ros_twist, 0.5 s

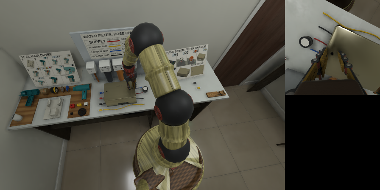R 588 -79 131, -1 0 -100, -7 100 0, 33. Head -32 59. Camera 38 155 987, 44 -27 -86, -52 -85 0

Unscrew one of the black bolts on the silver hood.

twist: {linear: {x: -0.001, y: 0.000, z: -0.009}, angular: {x: 0.00, y: 0.00, z: 0.00}}
gripper: {position: 0.010}
head: {pan: 0.00, tilt: 0.00}
